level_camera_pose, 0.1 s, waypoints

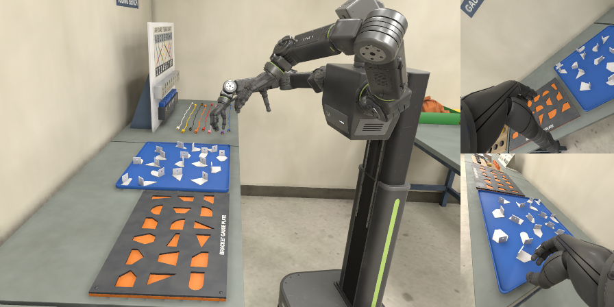R -31 470 1599, 19 96 -19, -81 4 -59, 20, tips 13 23 105, 20 56 105, 5 56 106, -8 34 56, -18 33 50. L 80 247 1060, 0 100 0, 99 0 15, 81, tips 13 10 103, 18 -89 104, 3 -90 105, -11 -90 102, -24 -88 86. Base. Camera 571, 1 35 94, 100 -4 0
R492617650519596481419504441020t500500500i500500500m500500500r500500500l500500500 L520562515500600500599500515081t500500500i500500500m500500500r500500500l500500500 B500500500

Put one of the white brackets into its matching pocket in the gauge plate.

R483618632512599491453498412020i500500501r500500499
